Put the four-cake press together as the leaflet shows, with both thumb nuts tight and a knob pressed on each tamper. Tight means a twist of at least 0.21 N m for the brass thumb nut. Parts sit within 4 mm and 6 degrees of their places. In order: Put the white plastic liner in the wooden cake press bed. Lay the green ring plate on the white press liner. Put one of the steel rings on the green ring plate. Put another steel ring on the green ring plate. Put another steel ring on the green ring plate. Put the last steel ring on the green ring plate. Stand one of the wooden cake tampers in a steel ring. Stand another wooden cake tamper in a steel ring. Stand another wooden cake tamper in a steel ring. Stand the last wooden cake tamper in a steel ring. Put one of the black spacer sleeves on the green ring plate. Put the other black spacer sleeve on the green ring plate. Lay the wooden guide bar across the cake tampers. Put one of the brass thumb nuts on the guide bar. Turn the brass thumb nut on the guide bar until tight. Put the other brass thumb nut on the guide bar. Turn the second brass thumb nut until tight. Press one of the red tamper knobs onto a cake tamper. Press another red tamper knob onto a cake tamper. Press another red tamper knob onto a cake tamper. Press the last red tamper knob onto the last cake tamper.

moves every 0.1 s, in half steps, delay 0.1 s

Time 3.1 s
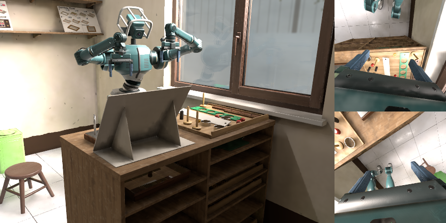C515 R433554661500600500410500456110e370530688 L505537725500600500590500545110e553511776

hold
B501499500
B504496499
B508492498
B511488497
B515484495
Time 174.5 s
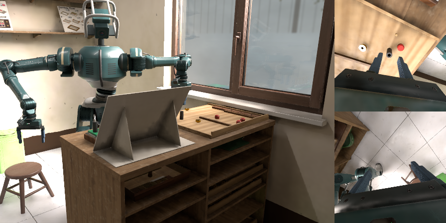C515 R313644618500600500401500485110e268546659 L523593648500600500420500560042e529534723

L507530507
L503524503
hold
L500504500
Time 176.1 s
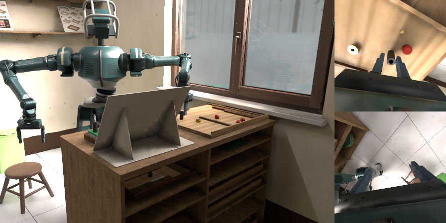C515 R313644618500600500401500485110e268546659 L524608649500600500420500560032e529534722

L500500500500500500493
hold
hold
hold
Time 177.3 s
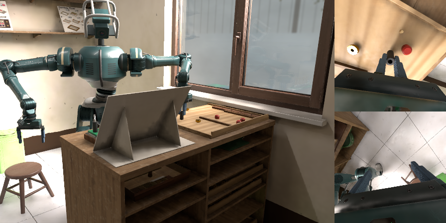C515 R313644618500600500401500485110e268546659 L524608649500600500420500560020e529534722

hold
hold
L500486500
L499470501
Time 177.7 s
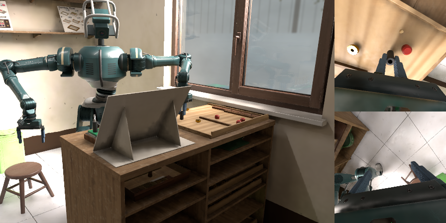C515 R313644618500600500401500485110e268546659 L524608649500600500420500560021e529534722

L497452500
L497438497e498506507
L490424493
L479416487500502500500
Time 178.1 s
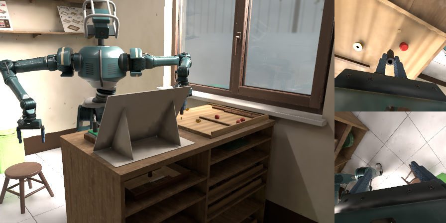C515 R313644618500600500401500485110e268545659 L524596649500600500420500560021e529534724

L467418474501504499500
L457422464501506499500
L451430458501506501500
L447438454501506501500
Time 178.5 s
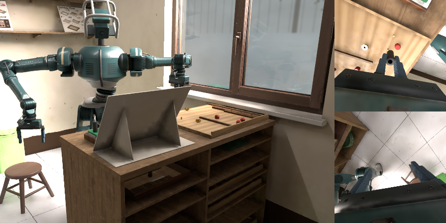C515 R313644618500600500401500485110e268545659 L517580644501600500421501562021e531535717

L440456446500506500500
L435474441500508500500e506492411
L431488439500508500500
L429498438499508501500e493492409
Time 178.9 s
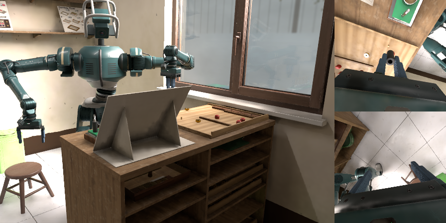C515 R313644618500600500401500485110e268545658 L503570631501600500425500566021e533534694

Re500504503 L430504442499508501500
L435502449499506501500e485494420
Re497504503 L443502458500506500500
L453502468e484492449
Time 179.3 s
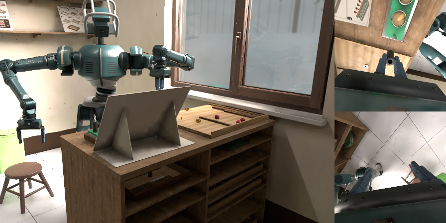C515 R313644618500600500401500484110e268545658 L488570619500600500429500570021e530534676

Re497504503 L469514480500504500500
L483520488e496498490
L494528497
L499518499
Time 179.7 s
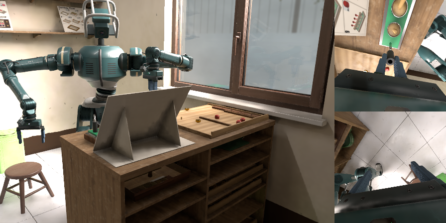C515 R313644618500600500401500484110e268545659 L483573615501600500430500572021e528534672

L500514500
hold
hold
hold
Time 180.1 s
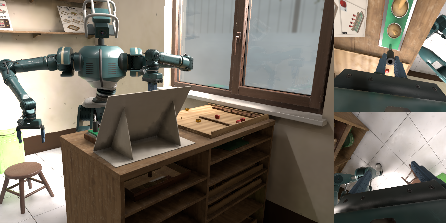C515 R313644618500600500401500485110e268545659 L483576615500600500430500572021e529535672

L500504500
L499506501
L499508501
L500512500
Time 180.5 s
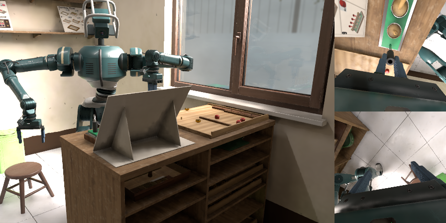C515 R313644618500600500401500485110e268545659 L482577615500600500430500572021e529535673

L500516500
L500518500
L500518500
L499516499
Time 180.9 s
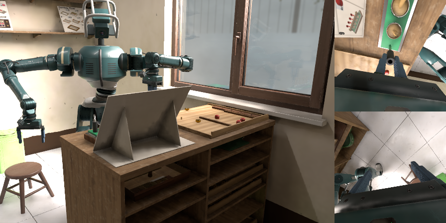C515 R313644618500600500401500485110e268545659 L482580615500600500430500572021e529536673

L497510500
hold
hold
hold
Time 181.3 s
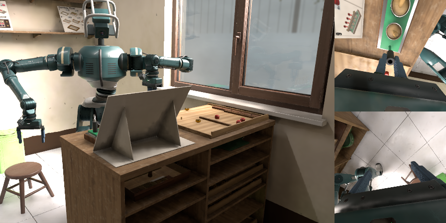C515 R313644618500600500401500485110e268545659 L482582615500600500430500572021e529537673

L501500499
L504502499
L503506500
L500510500
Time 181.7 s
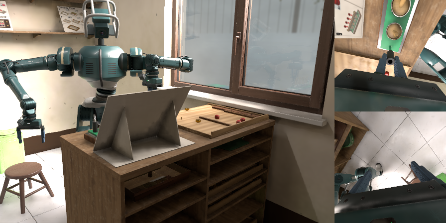C515 R313644618500600500401500485110e268545659 L482582615500600500430500572021e529537673

L500512500
L500512500
L500512500
L501512499
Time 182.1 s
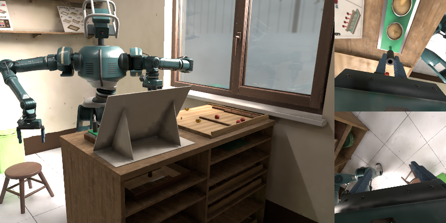C515 R313644618500600500401500485110e268545659 L483585615500600500430500572021e529537673

L501512499
L501512499
L501512499
L501512499
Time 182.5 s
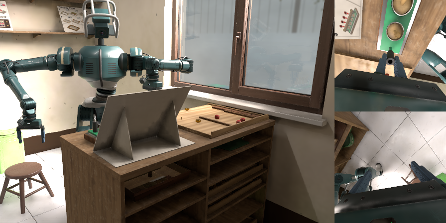C515 R313644618500600500401500485110e268545659 L483587615500600500430500572021e529538673

L501512499
L500512500
L500512500
L500510500
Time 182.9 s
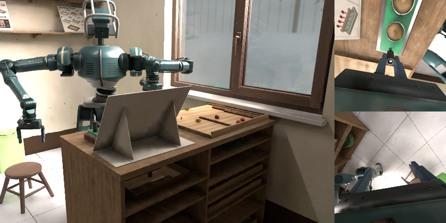C515 R313644618500600500401500485110e268545659 L483590615500600500430500572021e529539674

L500510500
L500512500
L500512500
L500512500
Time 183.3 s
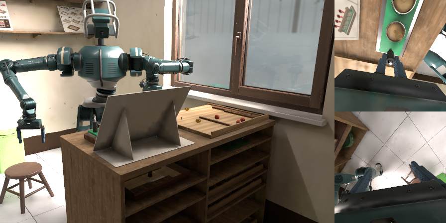C515 R313644618500600500401500485110e268545659 L483592615500600500430500572021e529540674

L500512500
L500510500
L499510499
L499512499
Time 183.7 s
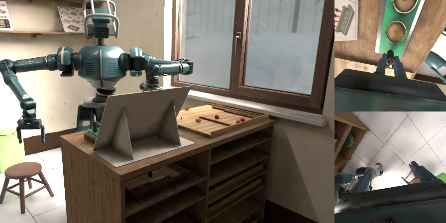C515 R313644618500600500401500485110e268545659 L483595615500600500430500572021e529540674

L500512500
L500512500
L500512500
L500510500
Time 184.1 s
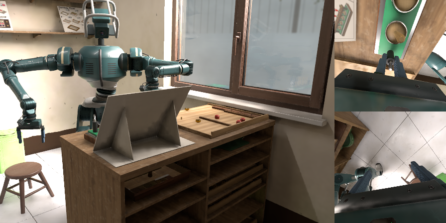C515 R313644618500600500401500485110e268545659 L482597615500600500430500572021e529541674

L500506500
hold
hold
L499502499500500500515
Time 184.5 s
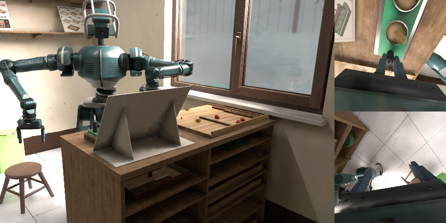C515 R313644618500600500401500485110e268545659 L482598615500600500430500572021e529542674

hold
hold
hold
hold
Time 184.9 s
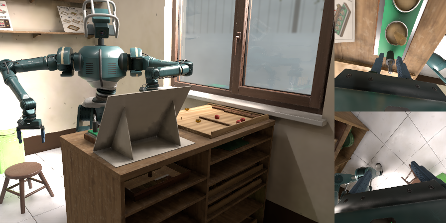C515 R313644618500600500401500485110e268545659 L482599615501600500430500572036e529542673

hold
L501486501
L501470501500500500505
L499452501
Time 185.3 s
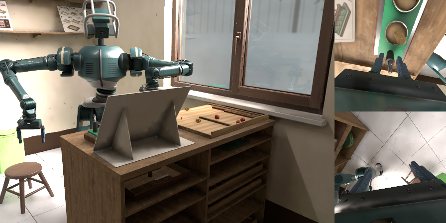C515 R313644618500600500401500485110e268545659 L482598615500600500430500572036e529541674

L497438503
L503426506500498500500
L512424513500494500500e504472513
Re500500500 L533448523500488500500
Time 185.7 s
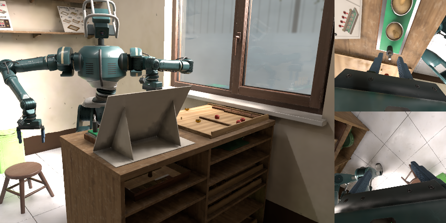C515 R313644618500600500401500485110e268545659 L482585615500600500430500571041e529538674

L556478535500482500504e517488561
L573502550500476500500
L579510557500474500500
L582518563501472501500
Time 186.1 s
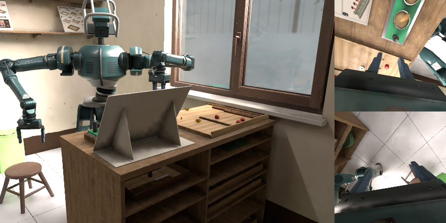C515 R313644618500600500401500485110e268544658 L493578623500600499421501562045e532535686

L581512561500472500500
L579510560501472499500e495502590
L578508555501474499503
L581510555500474500500
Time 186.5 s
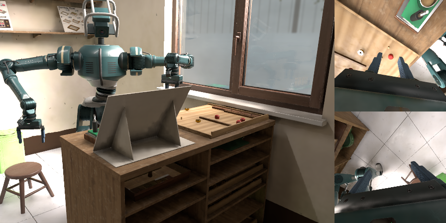C515 R313644618500600500401500485110e268545658 L510581636500600500410500544045e532534708

L584512555500472500497e483496572
L582514554500472500500
L580510554500472500500
L579510557501472499500e482498551
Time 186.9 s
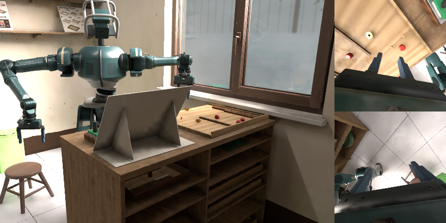C515 R313644618500600500401500484110e268545659 L530584650500600499403500522045e527533727

L581512558501472499500
L582514557500474500500
L582516557500474500500
L581516558501472499504e488502525
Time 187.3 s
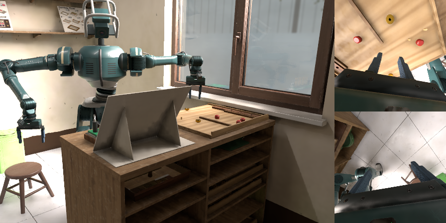C515 R313644618500600500401500485110e268545659 L548586663500600500400500502045e524532735

L578516561501470499500
L577516562499468499500
L576518565500468500497
L575518564501470499500e497504506
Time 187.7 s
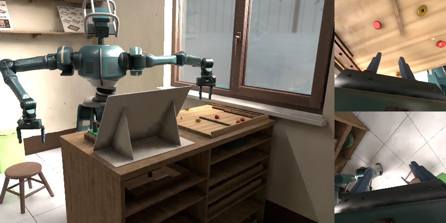C515 R313644618500600500401500485110e268545658 L562590675500600500402500482049e522533738

L575518564501470499500
L574518565499468499500
L572520567499468499500
L572520567501468499500
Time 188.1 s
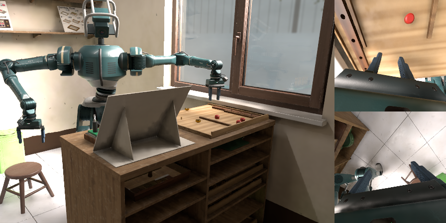C515 R313644618500600500401500485110e268545658 L580594691500600499410499457046e522533738

L574520565501470499500e515512472
L569516561501472499500
L561514552501474499500
L546520536501482499500
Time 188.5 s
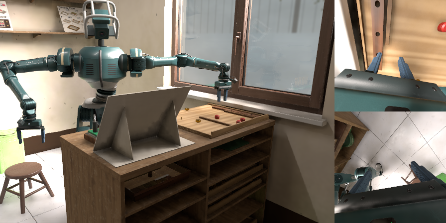C515 R313644618500600500401500484110e268546659 L595598705500600500422500438046e526535730

L531530523500488500500
L517534512499494499500
L506534506
L500530500501500499500
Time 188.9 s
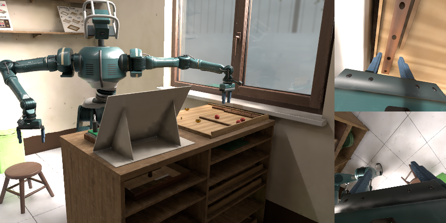C515 R313644618500600500401500485110e268546659 L601603710500600500427500432046e528537725

L500524497
L500512497
hold
hold
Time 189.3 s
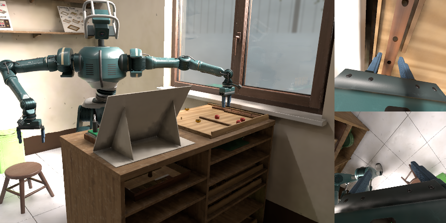C515 R313644618500600500401500485110e268546659 L601609710500600500427500432046e528538724

hold
Re503492494 L497516500500498500497e503492494
L496532498500498500495
L497532500
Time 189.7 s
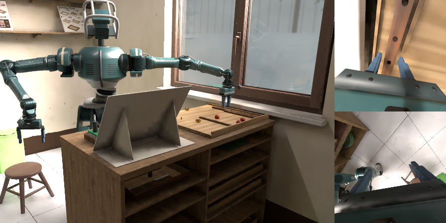C515 R313644618500600500401500484110e268545659 L600610710500600500427500431044e529538724

L499524501
hold
L500504500
L500500500
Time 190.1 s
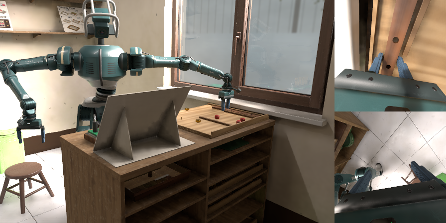C515 R313644618500600500401500485110e268545659 L600615710500600500427500431041e529538723

hold
L500500500500500500493
hold
L499500499
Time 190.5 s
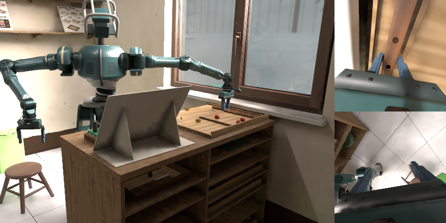C515 R313644618500600500401500485110e268545659 L600615710500600500427501431039e529538723

hold
hold
hold
L500500500500500500490
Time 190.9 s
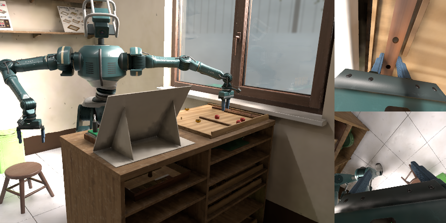C515 R313644618500600500401500485110e268545659 L600615710500600500428501431034e529538723

L500500500500500500490
L500500500500500500490
hold
hold
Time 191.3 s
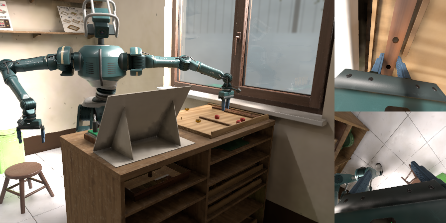C515 R313644618500600500401500485110e268545659 L600615710500600500428500431033e529538723

hold
L500494500
L499490501
L497484503
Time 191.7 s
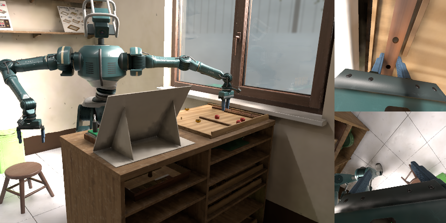C515 R313644618500600500401500485110e268545659 L600614710500600500428501431033e529537723

L497478503
L497472503
L496470501
L494470503
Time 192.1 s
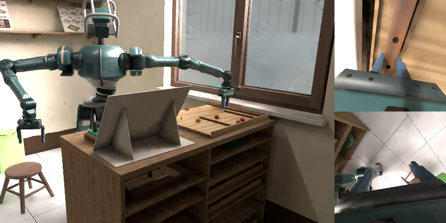C515 R313644618500600500401500485110e268545659 L599610710500600500427501431033e528536726

L497470503
L499474501
L499480501
L499490501
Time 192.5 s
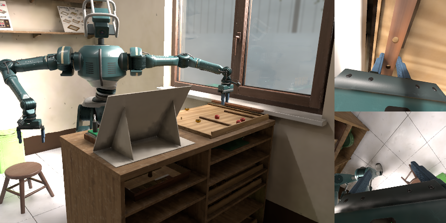C515 R313644618500600500401500485110e268545659 L599604710500600500427501431033e527534728

L500496500
hold
hold
L492494494500504500500
